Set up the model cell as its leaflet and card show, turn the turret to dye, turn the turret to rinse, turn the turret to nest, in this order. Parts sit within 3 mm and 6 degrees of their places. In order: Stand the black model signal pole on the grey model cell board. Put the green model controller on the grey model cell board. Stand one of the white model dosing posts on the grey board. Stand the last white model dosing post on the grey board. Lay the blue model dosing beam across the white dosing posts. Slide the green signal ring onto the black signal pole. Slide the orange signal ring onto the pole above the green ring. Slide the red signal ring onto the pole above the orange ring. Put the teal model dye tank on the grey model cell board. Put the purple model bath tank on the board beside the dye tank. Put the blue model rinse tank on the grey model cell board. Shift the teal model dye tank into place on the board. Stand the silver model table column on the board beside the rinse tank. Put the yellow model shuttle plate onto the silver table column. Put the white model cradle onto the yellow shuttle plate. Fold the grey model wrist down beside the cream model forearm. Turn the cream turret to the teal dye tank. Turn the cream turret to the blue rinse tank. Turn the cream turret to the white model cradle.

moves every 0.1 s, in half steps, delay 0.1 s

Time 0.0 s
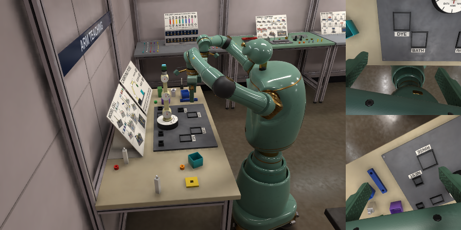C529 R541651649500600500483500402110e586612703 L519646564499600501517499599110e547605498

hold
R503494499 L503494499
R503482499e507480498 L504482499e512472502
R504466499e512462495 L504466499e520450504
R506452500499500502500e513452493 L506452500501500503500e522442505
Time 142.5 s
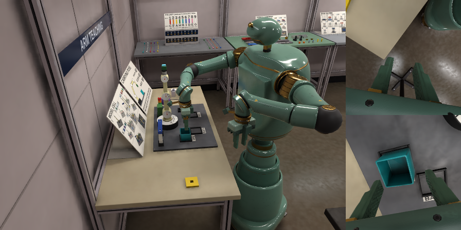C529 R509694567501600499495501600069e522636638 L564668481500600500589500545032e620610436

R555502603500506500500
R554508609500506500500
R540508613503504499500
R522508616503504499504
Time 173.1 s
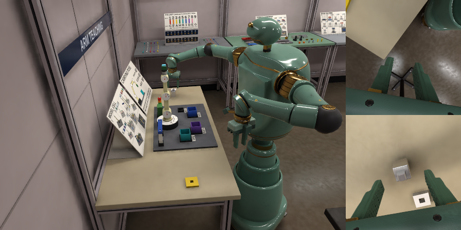C529 R491698714500600500403500525067e559622699 L564668481500600500589500545032e620610436

R503546499
R500544500
R500538500
R501524498
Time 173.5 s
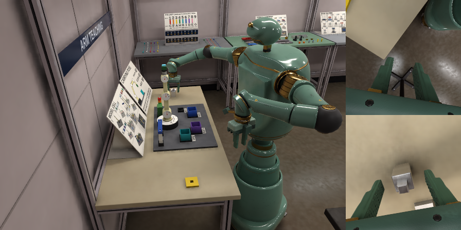C529 R492707714500600500403500524067e557626697 L564668481500600500589500545032e620610436

R502510501
R500504500
hold
hold
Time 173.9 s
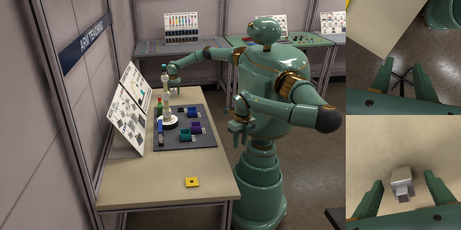C529 R492711714500600500403500524067e556627697 L564668481500600500589500545032e620610436

R502498501500500500460
R502498501500500500460
R500498500500500500460
R500500500500500500487
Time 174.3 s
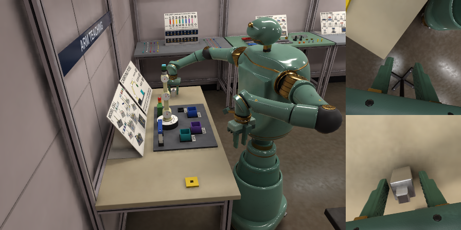C529 R492711714500600500403500524034e556627697 L564668481500600500589500545032e620610436

hold
hold
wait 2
R502492494500498500500
R505482485
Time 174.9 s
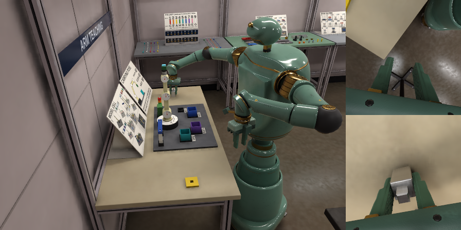C529 R492711713500600500403500524030e556627697 L564668481500600500589500545032e620610436

R509474457500494500500
R515470427500490500500
R518472403500488500500
R521478387500486500500
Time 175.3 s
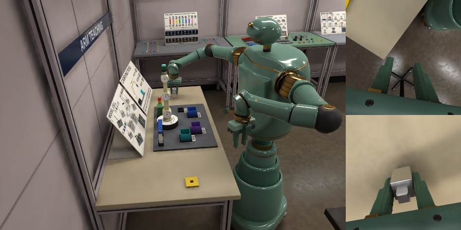C529 R494706702500600500402500518030e560624700 L564668481500600500589500545032e620610436

R521480379500484500500
R523480379499484497500e494490498
R523480379499486497500
R523480379498486499500
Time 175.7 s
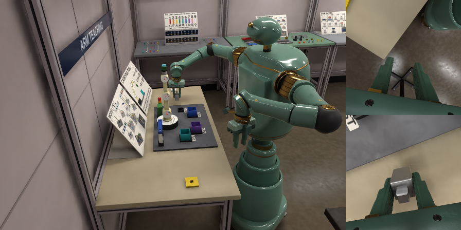C529 R498702676500600501400500507030e562622701 L564668481500600500589500545032e620610436

R522482383498486499500
R521484393500486500500
R515488421500490500500
R510490449498494499500
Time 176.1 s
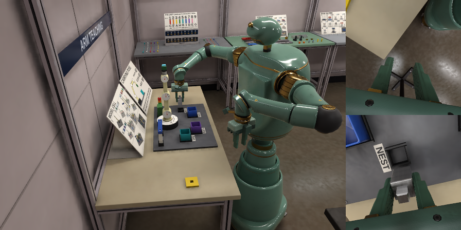C529 R503698652499600501400499497030e556622697 L564668481500600500589500545032e620610436

R506494475498496499500
hold
hold
hold
R500506500
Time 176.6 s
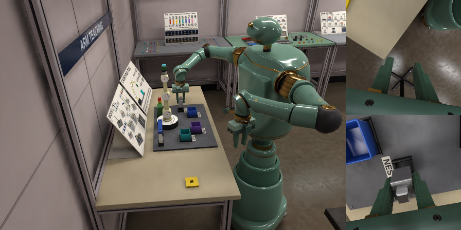C529 R504698647500600500400500495030e553623696 L564668481500600500589500545032e620610436

R500514500
R500522500498500499500
R499526502
R500524500
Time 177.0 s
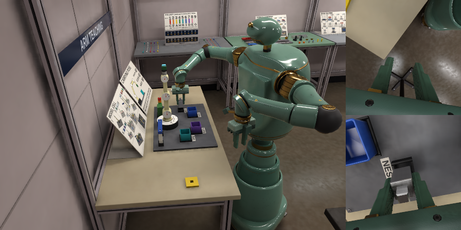C529 R503701647500600499400500495030e553624695 L564668481500600500589500545032e620610436

R500520500500498500500
R500516500
R500514500
R500514500
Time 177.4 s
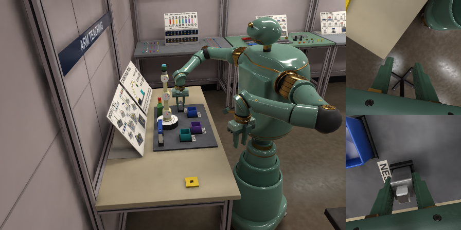C529 R503706647500600499400500494030e552625694 L564668481500600500589500545032e620610436

R502512501
R502508501
R500504500
R500504500
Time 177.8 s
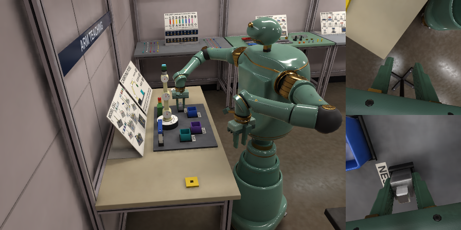C529 R503708647500600499400500494030e552626694 L564668481500600500589500545032e620610436

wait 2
R502502501
R502500501500500500515
R500500500500500500512
R500498500
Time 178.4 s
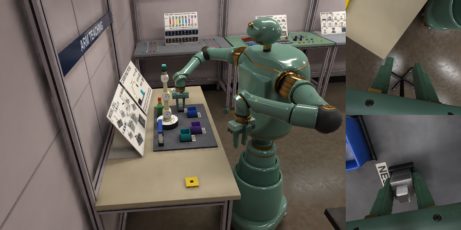C529 R503708647500600499400500494043e552626694 L564668481500600500589500545032e620610436

hold
hold
hold
R500496500
R502486501
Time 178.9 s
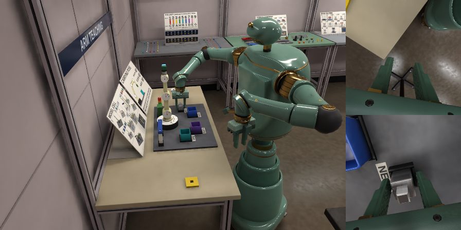C529 R503708647500600499400500494042e552626694 L564668481500600500589500545032e620610436

R502474501
R501458498
R502446488
R503452463500502500500e484484491
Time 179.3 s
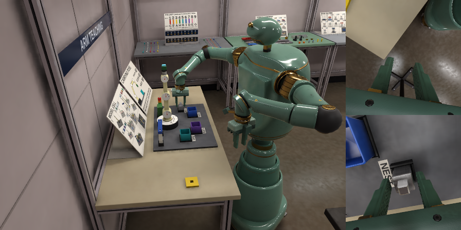C529 R503703647500600499400500494042e553625695 L564668481500600500589500545032e620610436

R504464434501504498504
R507482404501506498500
R511494384500506500504
R519500378500506500500
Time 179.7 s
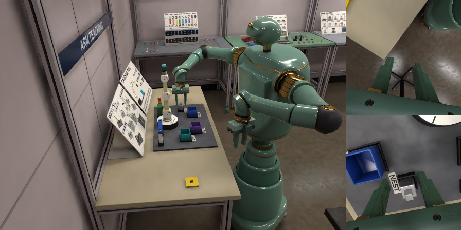C529 R504695633500600499400500497046e546623690 L564668481500600500589500545032e620610436

R526500378500508500511
R528500379500508500500
R526500378498506499511
R513500380498506499500
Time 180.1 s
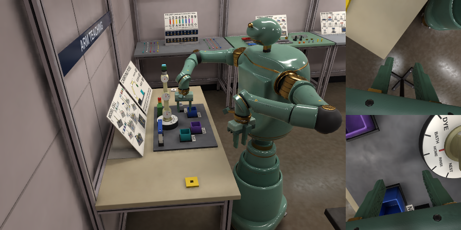C529 R509695606500600500400500502061e532627673 L564668481500600500589500545032e620610436

R499500378500506500512
R486500378500506500500
R475500379498506499508
R471502380497506501500
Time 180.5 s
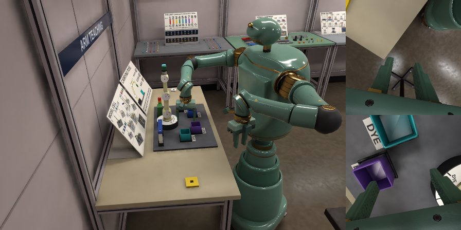C529 R509695580501600501400500507084e522630650 L564668481500600500589500545032e620610436

R470508382499506502500
R472520390499506502500
R475530400497506501500
R481530427497504501500
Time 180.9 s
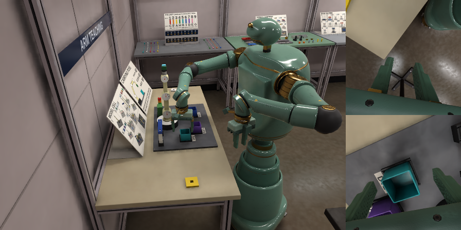C529 R503698554501600501401501512092e521632623 L564668481500600500589500545032e620610436

R487524456499502502505
R491514481
hold
R497500503497500501497
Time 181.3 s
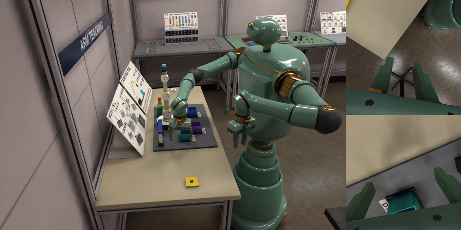C529 R500703542501600501401500514097e525634609 L564668481500600500589500545032e620610436

hold
hold
hold
hold
B501504503
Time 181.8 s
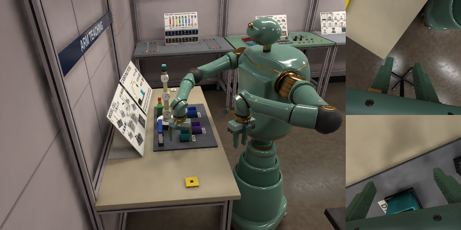C529 R499703543500600500401500514094e524635609 L564668481500600500589500545032e620610436

B505514512
B509528523
B512541534
B514549541
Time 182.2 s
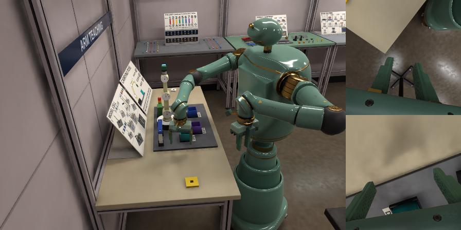C529 R500703532500600499401500511094e523635599 L567668473500600499587500549032e625610430

R503498497 B515552543
B515551542
B513545537
B510534528
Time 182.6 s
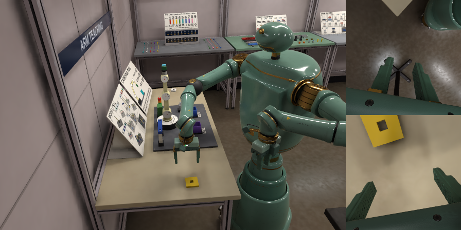C529 R507703493500600500400500498094e521635563 L580668443500600500581500559032e644610408

B507520517
hold
hold
hold
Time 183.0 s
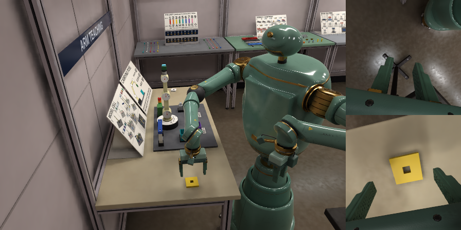C529 R512703476500600500400500492094e521635547 L588668430500600501577500564032e653610399

hold
hold
hold
hold
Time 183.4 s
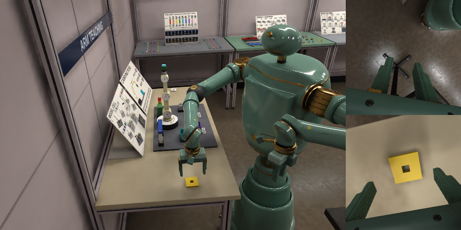C529 R511703476500600500400500492094e521635547 L588668430500600500577500564032e652610399

R499508502
R498518499
R496532499
R494542500
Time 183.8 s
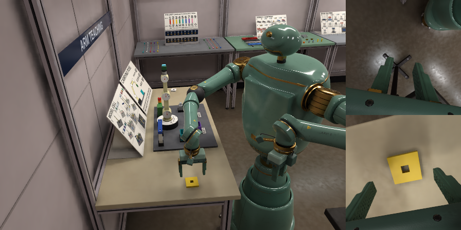C529 R511705477500600500400500492094e521636547 L587668430500600500577500564032e652610399

R496542501
R498534499
R500524500
R500512500
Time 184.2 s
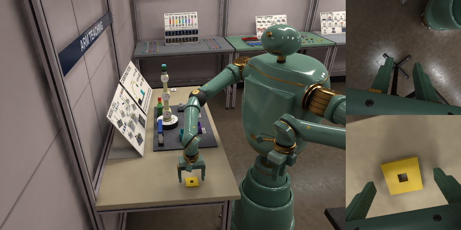C529 R510714477500600500400500492094e524640545 L587668431500600500577500564032e652610399

R500504500
hold
hold
R502498501500500500460
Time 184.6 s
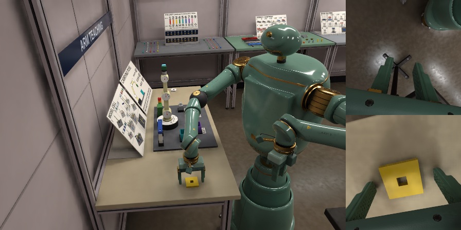C529 R510715476500600500400500492094e525641545 L587668431500600500577500564032e652610399

R501500503500500500460
R499500502500500500464
hold
hold
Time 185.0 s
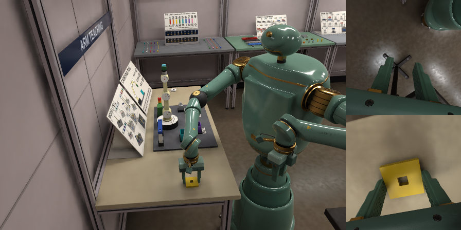C529 R510715477500600500400500492057e525641545 L587668431500600500577500564032e652610399

R500500500500500500492
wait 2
R502490507
R503478518499498502500
R505466545500492500500
R506458575500488500500
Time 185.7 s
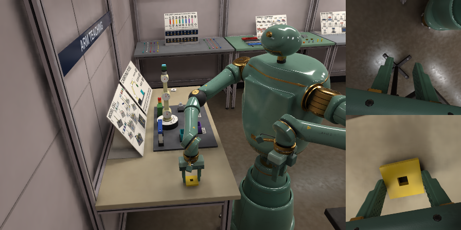C529 R510713478499600500400499492057e523640547 L587668430500600500577500564032e652610399

R507456603500484500500
R509458618501480498500
R510460623503478499500
R510460623503480499500e484472619
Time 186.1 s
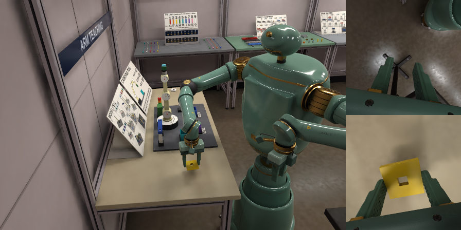C529 R512704498499600499402499480057e513634570 L587668431500600500577500564032e652610399

R512460623503480499500
R512460623503480499500
R511462619503480499500
R509464612502480501500
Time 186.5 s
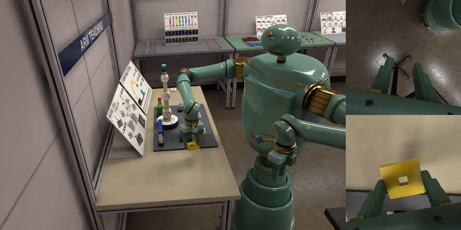C529 R514696525499600499406499465057e511627596 L587668431500600500577500564032e652610399

R506472586502486501500
R505482556503492499500
R502492526
hold
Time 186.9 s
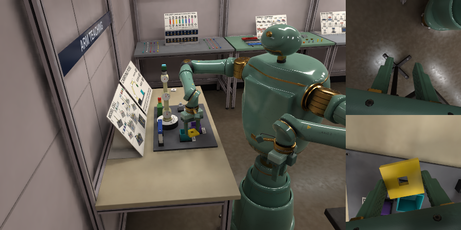C529 R516690543499600499411499455057e516622615 L587668431500600500577500564032e652610399

R500498500500498500500
hold
hold
hold
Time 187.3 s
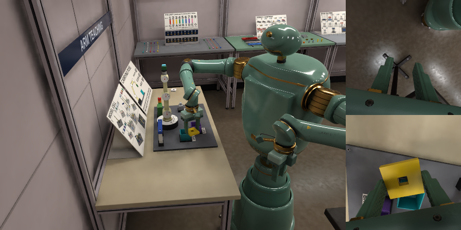C529 R516689544500600500411500454057e516622616 L587668431500600500577500564032e652610399

B500495495
B499487486
B499477477
B498468468
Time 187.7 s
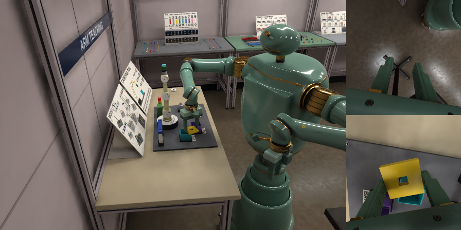C529 R515689550500600500410500457057e516622620 L583669435500600500579500561032e649610401

B497460460
B497454454
B496450450
B496447448
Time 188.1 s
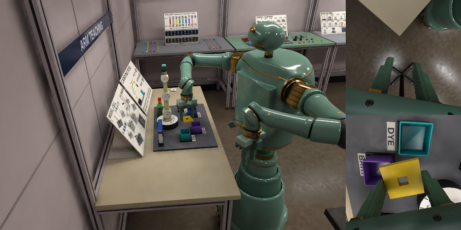C529 R510689582500600500405500469057e521622648 L564668459500600500586500551032e626610415

B496447447
B495449448
B496452452
B497457457
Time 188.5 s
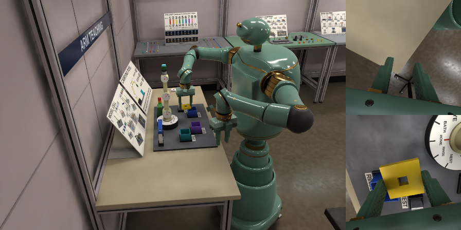C529 R511690622500600500401500484057e532622685 L544668491500600500593500537032e599610438

B498464464
B498472472
B499481482
B500491491
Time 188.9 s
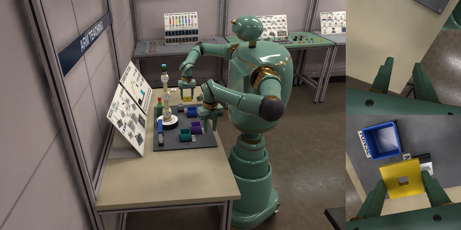C529 R515690646500600499400500494057e543622710 L535668514500600500596500527032e582610457

hold
hold
hold
hold
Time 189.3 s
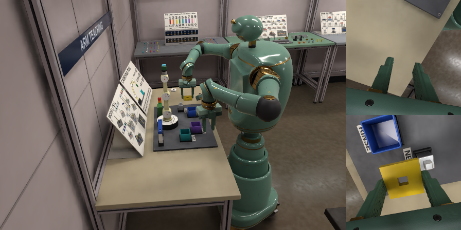C529 R515689648500600500400500495057e545622713 L534668515500600500596500526032e580610460

hold
hold
R490498499
R475498499
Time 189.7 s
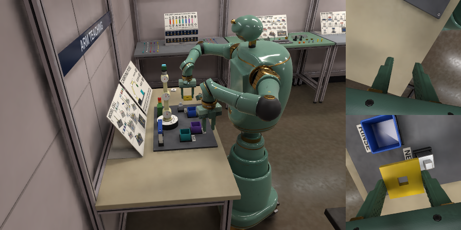C529 R515689648500600500400500495057e545622713 L534668515500600500596500526032e580610460

R459498498
R451498497500498500500
R457498497
R470498497
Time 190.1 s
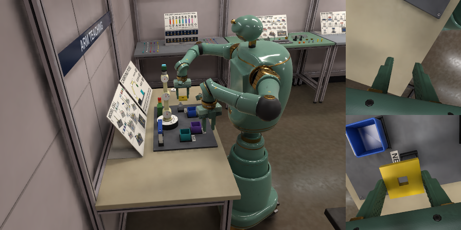C529 R506689647500600500400500494057e541621710 L534668515500600500596500526032e580610460

R485498500
hold
hold
hold
hold
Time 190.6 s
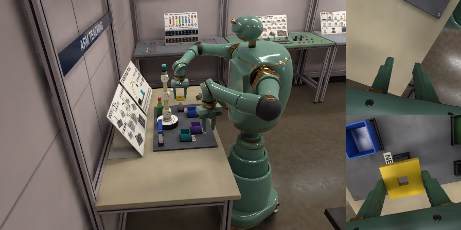C529 R503689647500600500400500494057e540621708 L534668515500600500596500526032e580610460

hold
R502500501
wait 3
R502506501
R502514501
R499522502498502499500
R500526500
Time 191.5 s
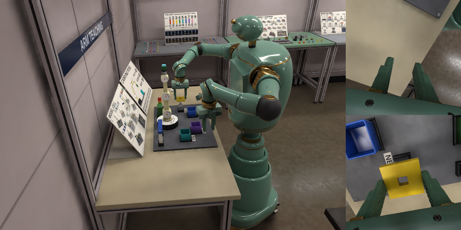C529 R503691647500600500400500494057e540622708 L534668515500600500596500526032e580610460

R502526501
R500522500
R500522500
R500524500
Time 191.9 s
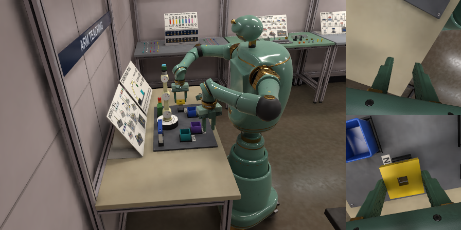C529 R503697648500600499400500495057e540625708 L534668515500600500596500526032e580610460

R502518501
R502510501
hold
hold
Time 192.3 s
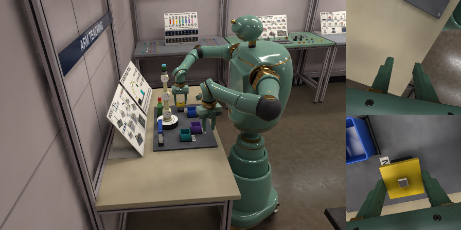C529 R503700648500600499400500495057e540627707 L534668515500600500596500526032e580610460

hold
R500500500
R500498500500500500514
R500498500500500500513
hold
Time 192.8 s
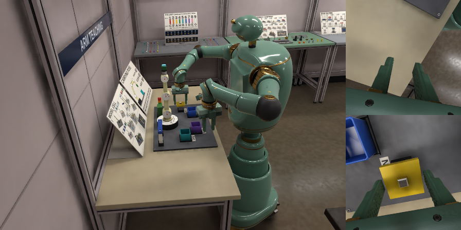C529 R503700648500600499400500495071e540627707 L534668515500600500596500526032e580610460

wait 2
R502498501
R502496501
R499488502
R500478508
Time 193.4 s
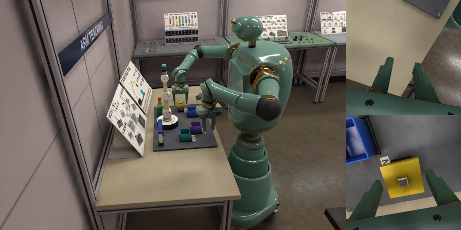C529 R503700648500600499400500495070e540627707 L534668515500600500596500526032e580610460

R497474530500502500500
R493476556500504500500
R489488589500508500500
R485502613500510500504
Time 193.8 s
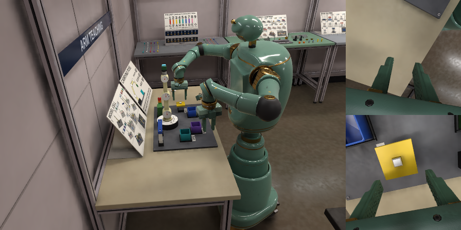C529 R502695656500600499400500497070e543624712 L534668515500600500596500526032e580610460

R482508622500510500500
R482512624502508501500
R482512622502508501500
R482512622500510500500
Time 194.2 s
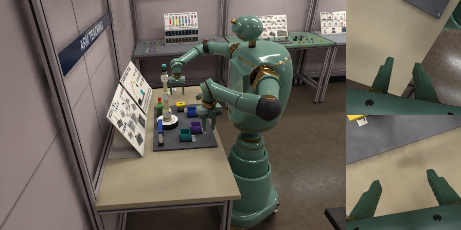C529 R498697683500600499400500504074e555622721 L534668515500600500596500526032e580610460

R482512622502510501500
R482512624502510501504
R482512622502510501500
R483512620502510501500
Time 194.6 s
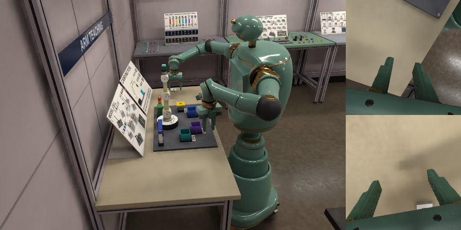C529 R494700710501600499401501512078e561623724 L534668515500600500596500526032e580610460

R482512618502510501500
R482512610502508501500
R487510582502506501500
R492504552501504503500
